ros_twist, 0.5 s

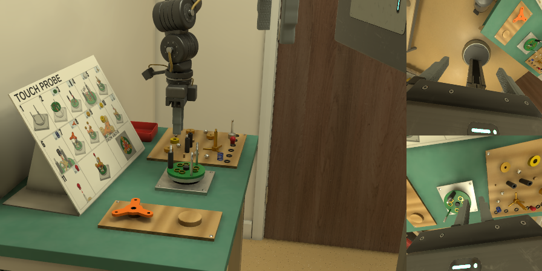R 438 -387 112, 1 0 -100, -30 -95 0, 22. L 365 128 452, 0 0 -100, 0 -100 0, 110. Camera 638 967 592, -18 -92 -34, -98 18 3

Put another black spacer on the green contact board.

right_twist: {linear: {x: -0.068, y: -0.165, z: -0.059}, angular: {x: 0.00, y: 0.00, z: 0.00}}
right_gripper: {position: 0.025}
left_twist: {linear: {x: 0.000, y: 0.000, z: 0.000}, angular: {x: 0.00, y: 0.00, z: 0.00}}
left_gripper: {position: 0.110}
